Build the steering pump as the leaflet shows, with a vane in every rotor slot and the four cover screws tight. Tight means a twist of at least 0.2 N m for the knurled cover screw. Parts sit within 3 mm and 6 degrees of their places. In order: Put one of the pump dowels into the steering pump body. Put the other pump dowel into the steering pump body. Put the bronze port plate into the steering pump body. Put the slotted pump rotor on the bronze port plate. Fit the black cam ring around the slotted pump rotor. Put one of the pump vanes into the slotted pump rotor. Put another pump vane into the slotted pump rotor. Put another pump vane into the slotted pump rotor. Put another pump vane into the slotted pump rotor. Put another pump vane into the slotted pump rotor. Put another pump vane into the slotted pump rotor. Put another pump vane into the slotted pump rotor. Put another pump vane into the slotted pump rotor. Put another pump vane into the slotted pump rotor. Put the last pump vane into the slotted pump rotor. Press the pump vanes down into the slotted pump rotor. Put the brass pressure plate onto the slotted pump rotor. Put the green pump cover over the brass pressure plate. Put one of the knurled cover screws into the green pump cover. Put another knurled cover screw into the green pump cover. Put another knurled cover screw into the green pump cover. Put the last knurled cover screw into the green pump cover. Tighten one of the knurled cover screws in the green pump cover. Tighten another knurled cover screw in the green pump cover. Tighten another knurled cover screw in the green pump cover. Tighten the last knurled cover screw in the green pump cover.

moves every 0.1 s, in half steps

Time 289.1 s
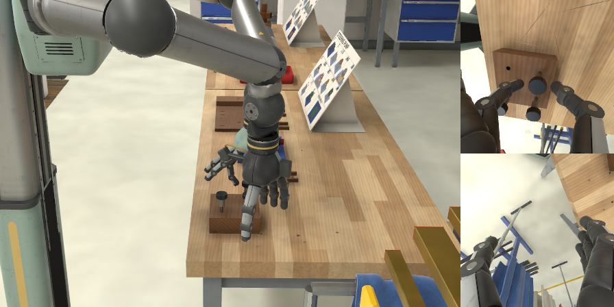C524 R519653521501600503543497590122t500429644i523569647m500569647r477569647e468547476 L514676604490599500599510505040t500530645i523398629m500472647r477398629e503567666

hold
hold
L497500505
hold
hold
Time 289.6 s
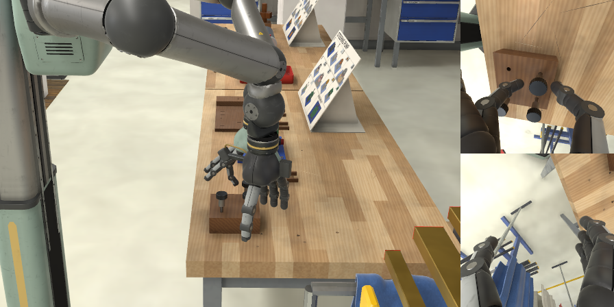C524 R519653521501600503543497590122t500429644i523569647m500569647r477569647e468547476 L513676604490599499599510505040t500530645i523398629m500472647r477398629e503567666

hold
L499496501t500498500m500503500r500499500
L499496499t500494500m500505500
Lt500495500m500505500
Lt500495500m500505500r500501501
Lt500495500m500505500
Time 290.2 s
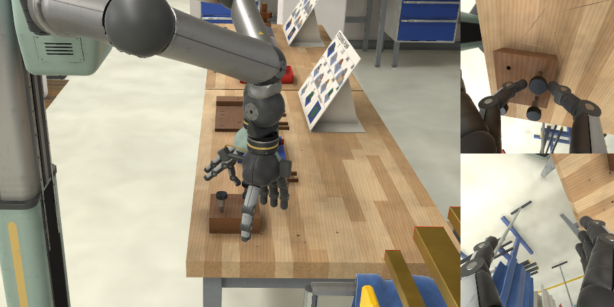C524 R519653521501600503543497590122t500429644i523569647m500569647r477569647e468547476 L514676604490599499599510505029t500524645i523398629m500478647r477397629e503567666

Lt500495500m500505500
Lt500496499m500506498
Lt500487495i500504503m500521491r500503502
Lt500478491i500506505m500533483r500506505
L499498501t500478491i500506505r500506505
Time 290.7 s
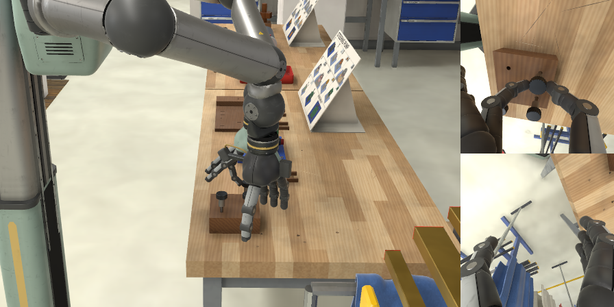C524 R519653521501600503543497590122t500429644i523569647m500569647r477569647e468547476 L514676604490599500599510505021t500521644i523402632m500482646r477401632e503567666

L499494501t500479491i500506505m500530485r500506505
L496474501t500480492i500506505m500528487r500506505
L496450501t500481493i500507504m500527488r500507505
L497440503t500482493i500507504m500526488r500507505
L497442505t500483493i500507504
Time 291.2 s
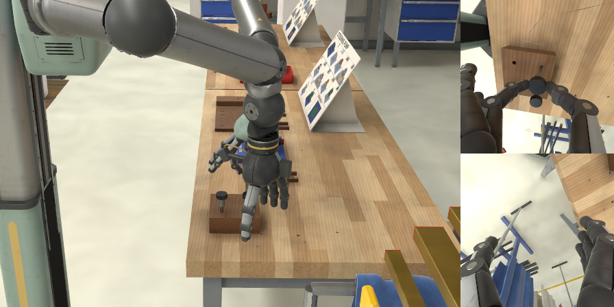C524 R519653521501600503543497590122t500429644i523569647m500569647r477569647e468547476 L513666604490599499599510505021t500521644i523412639m500482646r477410640e503562668

L496456528i500507504m500525489r500504502
L496468555t500484494i500507504r500502501
L499476579i500507503m500524490r500502501
L501480596i500506503r500504502
L500480602e480474583
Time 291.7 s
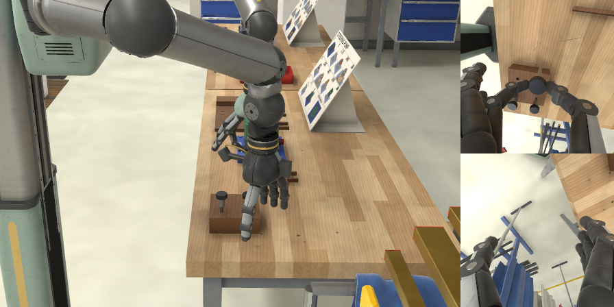C524 R519653521501600503543497590122t500429644i523569647m500569647r477569647e468547476 L514658623490599499599510505021t500521644i523421644m500482646r477416642e501556684

L499478603
L500476605t500485494m500523490r500503501
L501478606
L502476603r500503501
L499478603r500503501
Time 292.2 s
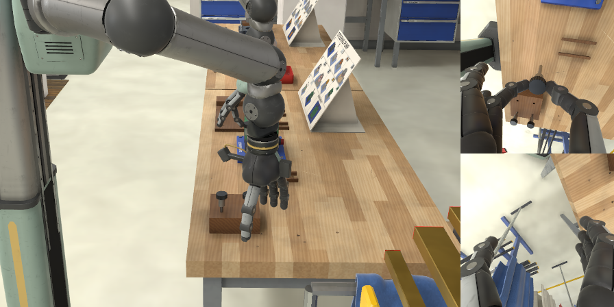C524 R519653521501600503543497590122t500429644i523569647m500569647r477569647e468547476 L515652651490599499599510505021t500521644i523423645m500482646r477420644e492550708

L496478603
L496478603e450480561
L497478602e449480557
L497480602e448488552
L500482602e451492544
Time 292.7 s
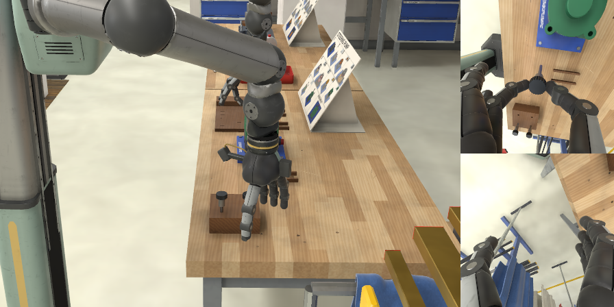C524 R519653521501600503543497590122t500429644i523569647m500569647r477569647e468547476 L515647679490599499599510505021t500521644i523423645m500482646r477422645e477546726

L500484602e451496541
L499480603e451496538
L495480602e453492532
L495480602
L496484598
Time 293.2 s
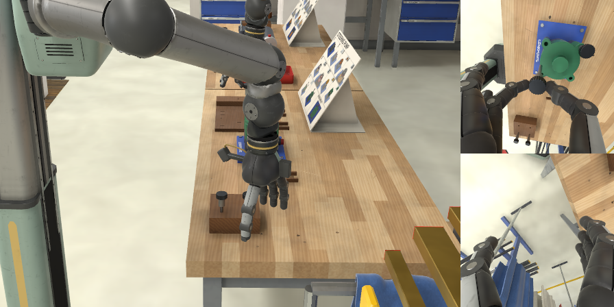C524 R519653521501600503543497590122t500429644i523569647m500569647r477569647e468548475 L515642707490599499599510505021t500521644i523423645m500482646r477422645e462544737

L499494576
L500508551
L502522523
L501530504
L500520497
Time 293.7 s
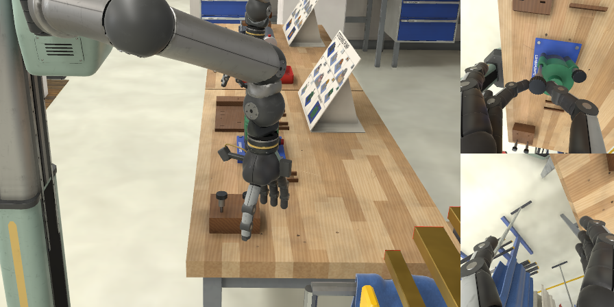C524 R519653521501600503543497590122t500429644i523569647m500569647r477569647e468548476 L516647717489599499599511505021t500521644i523423645m500482646r477422645e459547739

hold
hold
hold
hold
hold
L500498497
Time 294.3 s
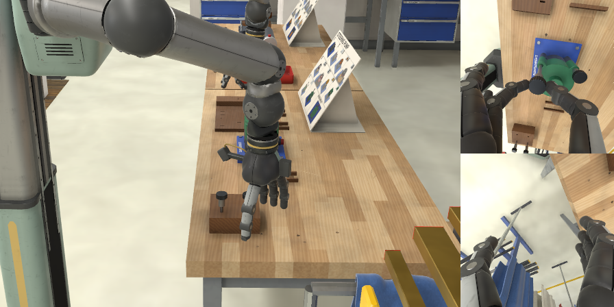C524 R519653521501600503543497590122t500429644i523569647m500569647r477569647e468548475 L516648717490599499599510505021t500521644i523423645m500482646r477422645e459547739

L500496494
L499496496
hold
hold
L497500500
L496504501
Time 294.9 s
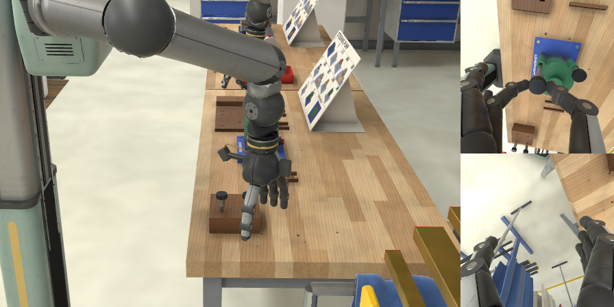C524 R519653521501600503543497590122t500429644i523569647m500569647r477569647e468548475 L516648716490599499599510505021t500521644i523423645m500482646r477422645e460547739

L496508501
L497508500
L497510500
L497510500
L497510500
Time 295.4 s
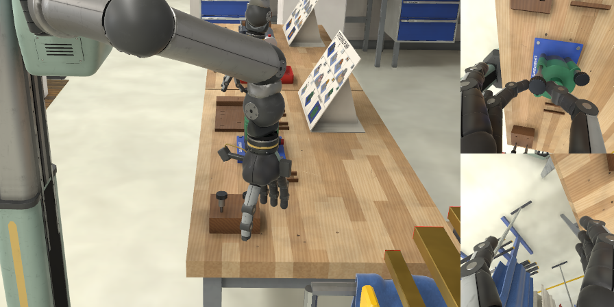C524 R519653521501600503543497590122t500429644i523569647m500569647r477569647e468548475 L516651717489599499599511505021t500521644i523423645m500482646r477422645e460548739

L497508500
L497508500
L497508500
L496510498
L499510499
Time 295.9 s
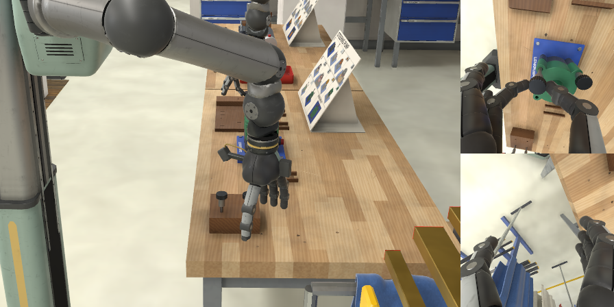C524 R519653521501600503543497590122t500429644i523569647m500569647r477569647e468548475 L516654717490599499599511505021t500521644i523423645m500482646r477422645e461549739

L499508499
L499508499
L496508498
L497508500
L497508500
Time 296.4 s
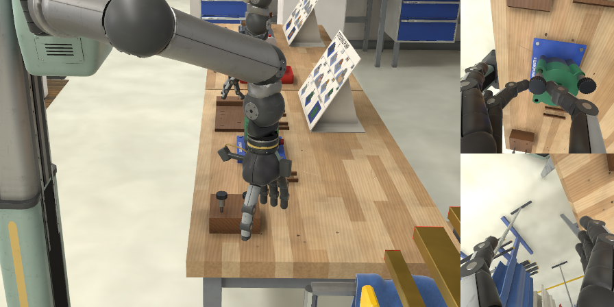C524 R519653521501600503543497590122t500429644i523569647m500569647r477569647e468548475 L516657717490599499599511505021t500521644i523423645m500482646r477422645e461550738

L499508499
L499510499
L497510500
L497508500
L497508500
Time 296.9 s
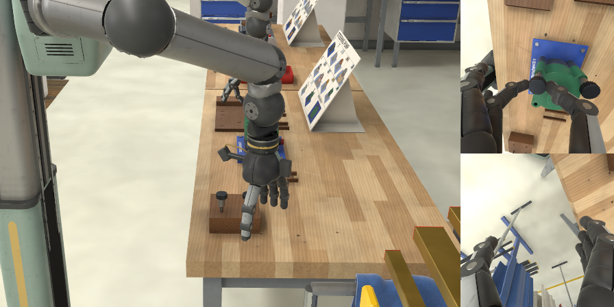C524 R519653521501600503543497590122t500429644i523569647m500569647r477569647e468548475 L516660717490599499599511505021t500521644i523423645m500482646r477422645e462552738

L497508500
L499508499
L499506499
hold
L497498500
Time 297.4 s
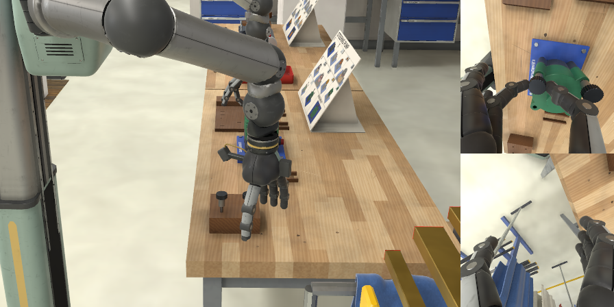C524 R519653521501600503543497590122t500429644i523569647m500569647r477569647e468548475 L516662717490599499599510505021t500520644i523423645m500482646r477422645e463553737

hold
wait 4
R498488477 Lt500486495m500521492
R498478453 L497494500t500494498m500510497
R499484431 L497474500t500501500m500501500
R500498419 L496458496m500499500
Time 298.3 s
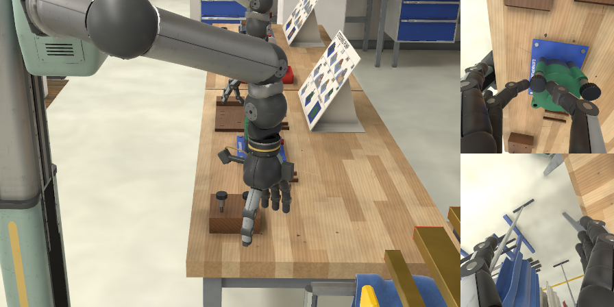C524 R519651510501600503543497590122t500429644i523569647m500569647r477569647e463548472 L516659717490599499599510505022t500522645i523423645m500482646r477422645e462552738

R498510432 L496462474
R497516455 L491482449t500504500i500491495m500495500r500491495
R498512477 L490498420t500508500i500486492m500492500r500483491
L488508400500500500500i500486492m500492500
L484512393i500484490r500487491e544502471
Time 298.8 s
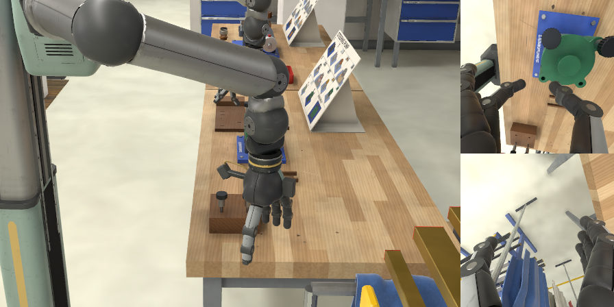C524 R519653501501600503543497590122t500429644i523569647m500569647r477569647e458549469 L513657697490599500599510505036t500528644i523409638m500474646r477406636e466551736

R497498500 L482512393i500488492r500492494e550502463
L483510391i500492493r500493494
L485510390
L485510390i500498498
L486512392i500498498
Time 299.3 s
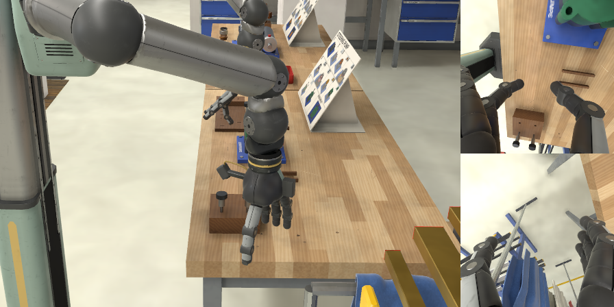C524 R519653501501600503543497590122t500429644i523569647m500569647r477569647e458549469 L509660667490599500599510506039t500529644i523401633m500472646r477398630e480553724

L484510393e560510432
L481508396
L481510396
L483514394i500497498
L486514397
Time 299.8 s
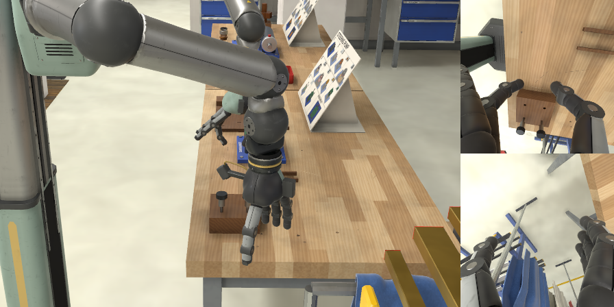C524 R519653501501600503543497590122t500429644i523569647m500569647r477569647e458549469 L505664637490599500599510505039t500529644i523401633m500472646r477398630e494558703

L484514396i500496496
L483512397i500497497e533516405
L483508400
L485508400
L486508394
